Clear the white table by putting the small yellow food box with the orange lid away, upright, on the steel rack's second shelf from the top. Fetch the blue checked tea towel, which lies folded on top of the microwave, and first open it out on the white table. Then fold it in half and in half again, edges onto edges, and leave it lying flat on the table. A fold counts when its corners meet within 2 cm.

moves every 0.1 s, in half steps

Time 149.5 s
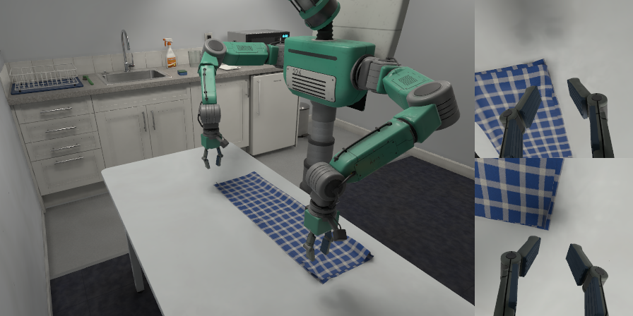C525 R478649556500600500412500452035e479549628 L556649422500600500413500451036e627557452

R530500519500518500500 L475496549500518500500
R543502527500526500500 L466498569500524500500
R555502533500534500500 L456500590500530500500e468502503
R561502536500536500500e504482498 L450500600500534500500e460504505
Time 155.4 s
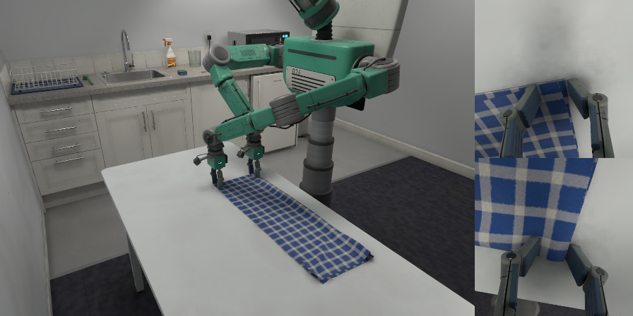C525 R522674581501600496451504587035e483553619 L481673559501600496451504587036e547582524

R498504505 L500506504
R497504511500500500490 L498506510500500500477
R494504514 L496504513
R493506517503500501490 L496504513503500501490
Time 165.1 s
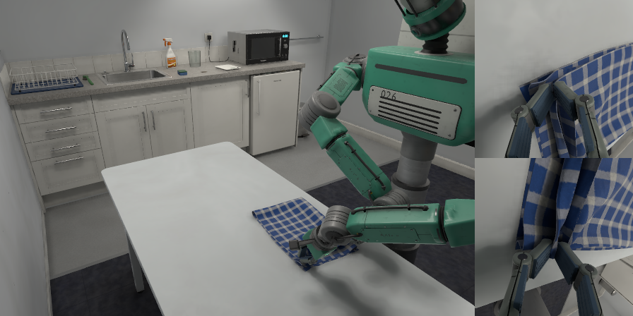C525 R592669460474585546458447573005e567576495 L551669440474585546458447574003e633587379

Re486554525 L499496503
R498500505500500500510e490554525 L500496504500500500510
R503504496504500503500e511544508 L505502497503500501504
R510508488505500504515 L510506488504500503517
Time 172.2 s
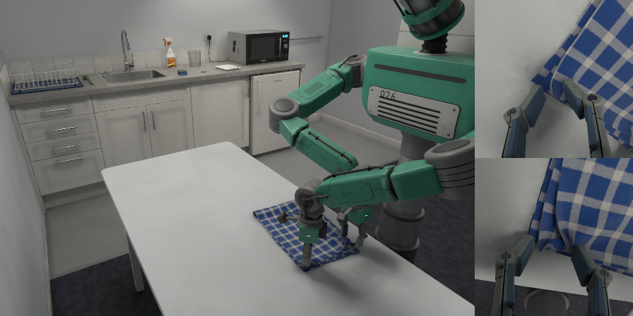C525 R593669459499600500451500587048e544586522 L553669438500600500528500596024e614573395

R502512499 L501508502
hold
hold
hold
R501498502500500500486 L500496500498500501492
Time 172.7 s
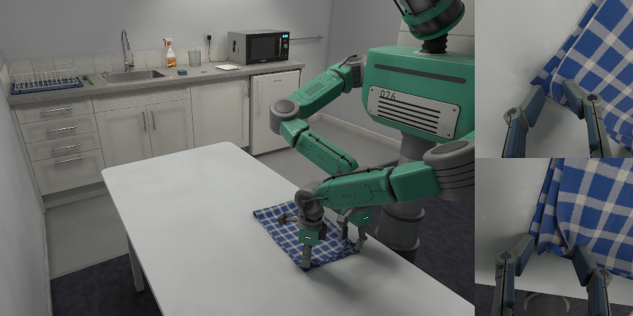C525 R593670459499600500451500587048e545587522 L553670438500600500528500596024e614574396

hold
hold
hold
hold
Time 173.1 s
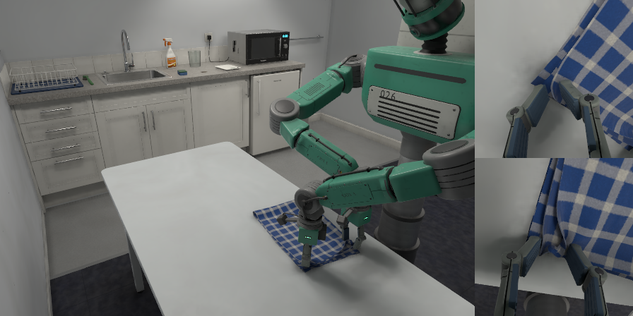C525 R593670459500600500451500587034e545587522 L553670438500600500528501596016e614573396

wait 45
R501496502500500500490 L503498501500500500492
R501496502500500500490
R501498502500500500490
hold
hold
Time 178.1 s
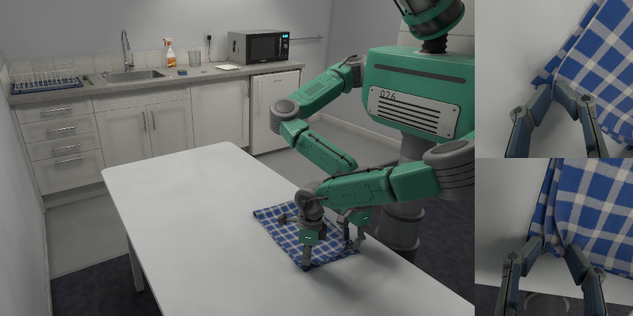C525 R593670459500600500451500587025e545587522 L553670438500600500528500596007e614574396

R501496502500500500490
hold
R501496502498500501497
R503498501
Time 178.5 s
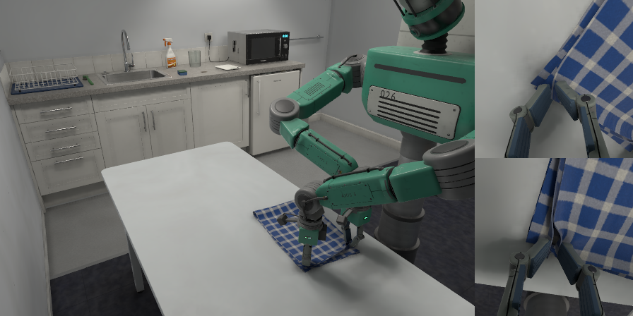C525 R593670459500600500451500587013e545587522 L553670438500600500528500596007e614574396

R503498501500500500500
hold
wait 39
R501498502500500500493 L501496502500500500495
R501498502500500500493
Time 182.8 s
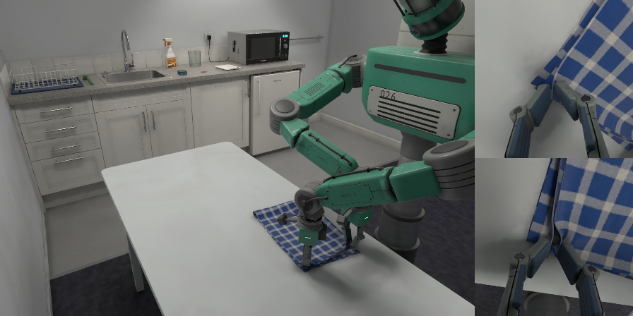C525 R593670459500600500451500587013e545587522 L553670438500600500528500596007e614574396

R501498502500500500493
hold
hold
hold
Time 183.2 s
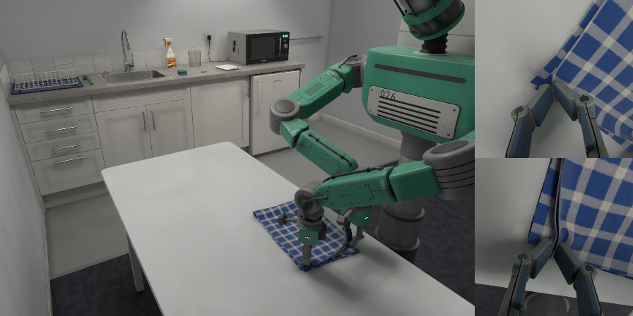C525 R593670459500600500451500587004e545587522 L553670438500600500528500596003e614574396

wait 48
R502496499 L500496500
R503494492 L496496497
R504494487 L494494496
R505494484 L491494496
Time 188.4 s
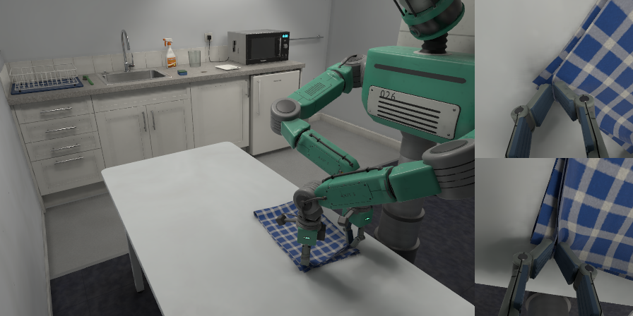C525 R593670457500600500451500587004e546586520 L552670437500600500528500596003e613574396

R503494485e506506495 L490494494
R503494487 L493494495
R504496494 L496496497
hold
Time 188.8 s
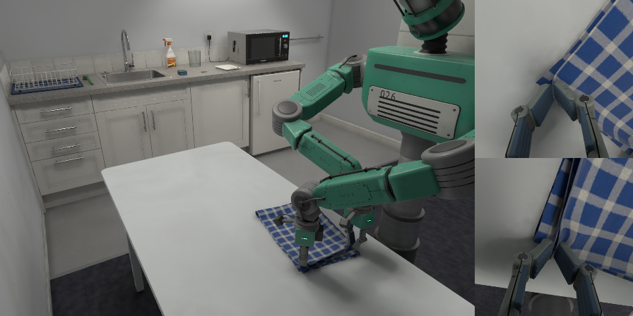C525 R594669454500600500451500587004e547587519 L550669436500600500528500596003e613574397

hold
R501498502
hold
R502496499
R502494495
R503492489 L502496499
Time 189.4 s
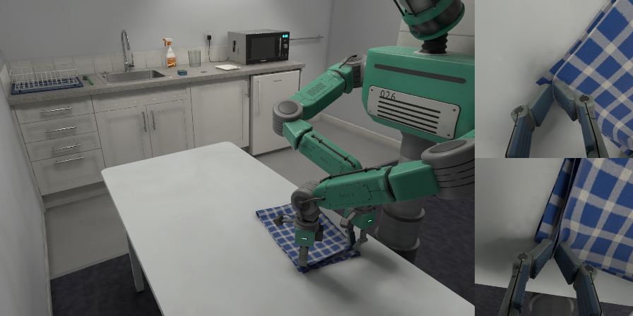C525 R594669453500600500451500587004e547587518 L550669436500600500528500596003e613574397

R503492485
R503492485500500500505 L501496497502498499510
R505494488 L502496495502498499506
R506498490497500499512 L500498491500500500514
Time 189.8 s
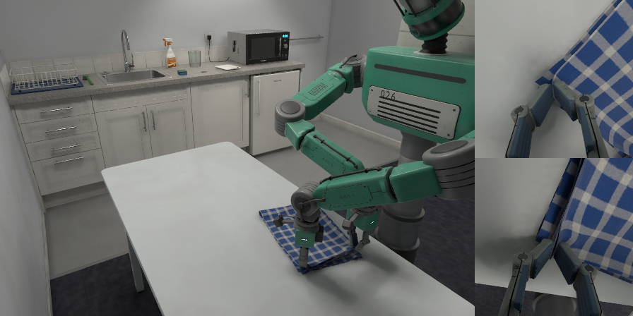C525 R594668450500600500451500587009e549586516 L550669435500600501528499596003e613574396

R505500493 L500498491
R504500491500500500504 L500498491500500500517e504512498
R507500487 L498498487
R510502484 L498500483
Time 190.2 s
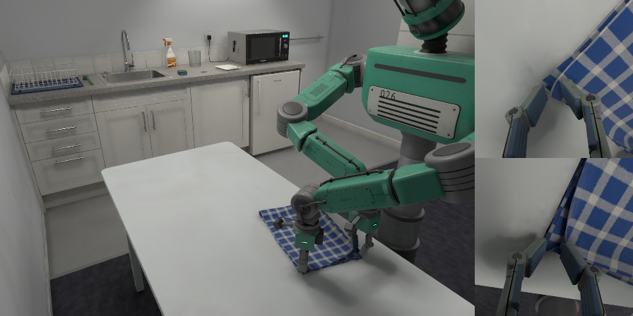C525 R595669448500600500451500587020e550587514 L550670432500600500528500596020e614575395

R511502478 L497500481
R511504478e518512486 L495502482
R511506481e518514486 L496504484
R508510489e512514494 L499508489
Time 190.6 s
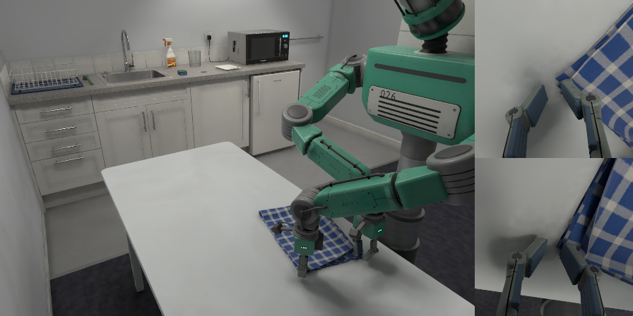C525 R597670443500600500451500587020e554588511 L549671428500600501528499596020e615575395

R504510495 L500510496
R502508499 L500508500
R501504502
R501498502 L501496502
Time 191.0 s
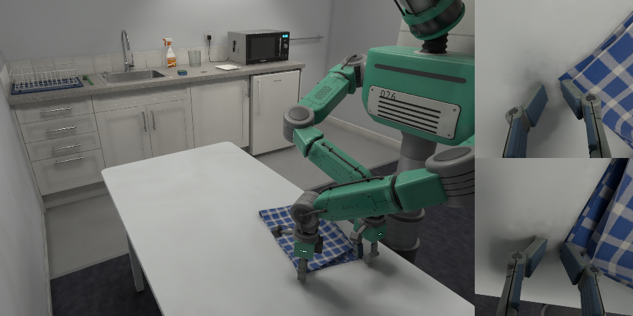C525 R598672443500600500451500587020e555590510 L549673428500600501528499596020e615577395

R501492502 L501490502
R501478502 L501476502
R499458503 L501456502
R499438503500500500512e485470501 L500436500498500501512e503470485
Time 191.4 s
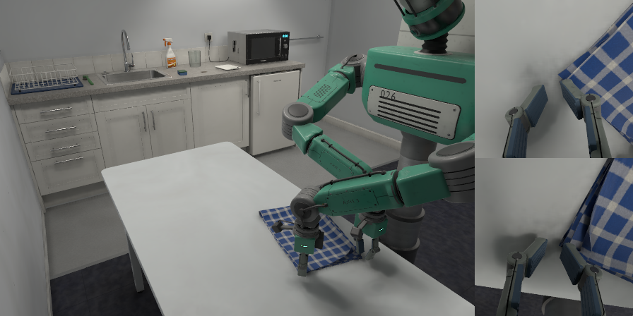C525 R597667443500600500451500587020e554587510 L549667428500600500528500596020e615574394

R501426502e485466501 L501424497
R502428504500500500520e487466500 L500428496500500500520
R501438502e489472501 L500438496
R500460504 L499460498
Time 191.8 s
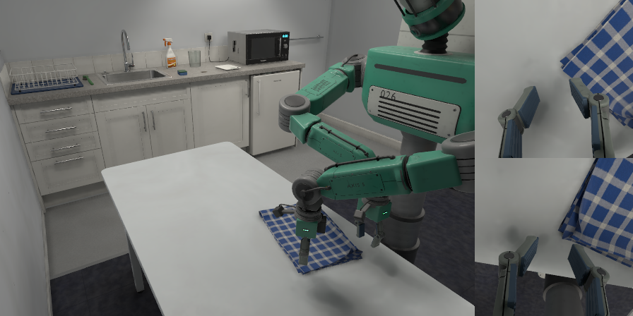C525 R598654443500600500450500587040e551580510 L548654427499600500528500596040e617566390

L500480500
R501494502
hold
hold
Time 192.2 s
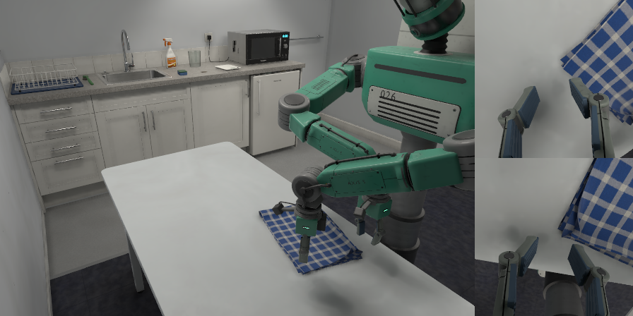C525 R598653443500600500451500587040e551579510 L548653426500600500528500596040e617564389

hold
R496502509
R489506517500500500495
R477514530
R469520536500500500491
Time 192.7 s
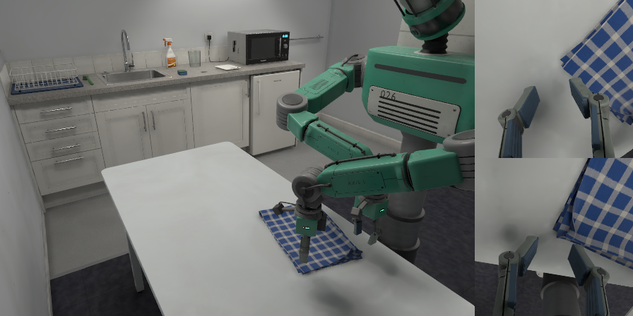C525 R595654445500600500450500587040e549579513 L548653426500600500528500596040e617564389

R464524543e471512544
R465522542500500500490e474514542
R474518533 L502496504
R482510523
